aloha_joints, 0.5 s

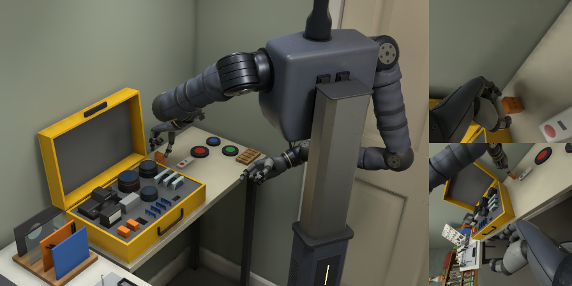R joints -25 12 -35 105 69 -48 22, 174 112 159, -51 85 -9, 78 42 -47, 35, tips 15 12 124, 15 81 125, 7 44 74, -10 41 66, -21 39 59. L joints 49 27 -84 62 18 -77 80, 570 308 66, -22 35 -91, -85 -53 0, 33, tips 15 -13 124, 15 -80 126, 6 -43 75, -10 -40 67, -22 -39 60. Torso joints 880. Base. Camera -1263 836 1290, 78 -32 -53, -37 -93 3
[0.854, 0.473, -1.465, 1.089, 0.321, -1.350, 1.399, 0.35, 0.015, -0.013, 0.124, 0.015, -0.080, 0.126, 0.006, -0.043, 0.075, -0.010, -0.040, 0.067, -0.022, -0.039, 0.060, -0.428, 0.217, -0.605, 1.827, 1.200, -0.831, 0.383, 0.37, 0.015, 0.012, 0.124, 0.015, 0.081, 0.125, 0.007, 0.044, 0.074, -0.010, 0.041, 0.066, -0.021, 0.039, 0.059, 0.880, 0.000, 0.000, 0.000]

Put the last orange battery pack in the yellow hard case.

[0.835, 0.443, -1.466, 1.025, 0.306, -1.308, 1.406, 0.35, 0.015, -0.013, 0.124, 0.015, -0.080, 0.126, 0.006, -0.043, 0.075, -0.010, -0.040, 0.067, -0.021, -0.039, 0.060, -0.428, 0.217, -0.605, 1.827, 1.200, -0.831, 0.383, 0.37, 0.015, 0.012, 0.124, 0.015, 0.081, 0.125, 0.007, 0.044, 0.074, -0.010, 0.041, 0.065, -0.021, 0.039, 0.059, 0.880, 0.000, 0.000, 0.000]
